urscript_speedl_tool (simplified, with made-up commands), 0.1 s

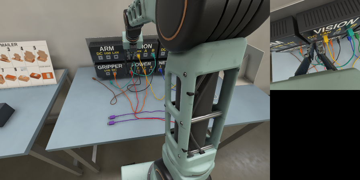R -23 339 640, -7 84 55, 99 -1 13, 11. Base. Head -8 45. Camera 558, 0 71 71, 100 0 0

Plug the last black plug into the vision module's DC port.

speedl(in_tool([0.035, 0.002, 0.026, 0.00, 0.00, 0.00]), a=5)
rq_move(255)
set_base([0.000, 0.000, 0.00])
set_head([0.00, 0.00])
